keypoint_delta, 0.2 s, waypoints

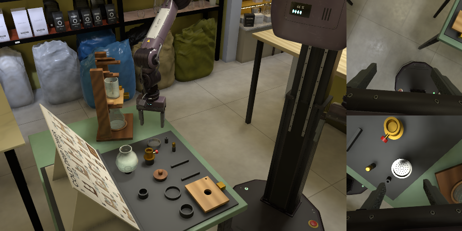R -89 753 1066, 0 100 0, -98 0 20, 76. L 494 611 745, -22 94 -26, -77 -1 64, 110. Base. Camera 866, 0 56 83, 100 0 0

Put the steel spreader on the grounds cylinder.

R502527490500500500500500499 L500500500500500500500500500 B500500500
